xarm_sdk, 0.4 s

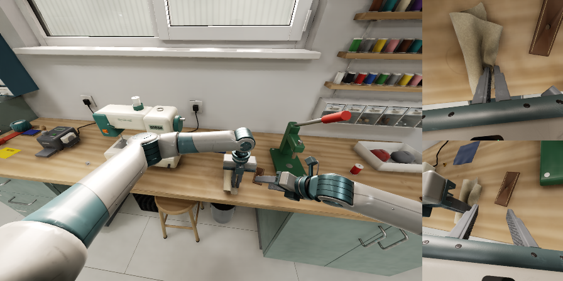R 550 -172 68, 56 45 -70, 1 -84 -53, 64. L 569 -55 15, 0 1 -100, 0 -100 -1, 9. Base. Camera 140 8 588, 79 9 -61, 11 -99 0
right.set_servo_cartesian([550.3, -172.2, 67.5, -142.6, -28.3, -19.5])
right.set_gripper_position(426)
left.set_servo_cartesian([568.9, -55.2, 14.9, -179.4, -0.3, 0.2])
left.set_gripper_position(57)
base.move(0.0, 0.0, 0.0)

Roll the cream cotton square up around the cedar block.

right.set_servo_cartesian([551.0, -172.1, 67.2, -142.7, -28.4, -19.4])
left.set_servo_cartesian([572.4, -50.7, 38.4, -182.0, -0.4, 0.2])
left.set_gripper_position(42)
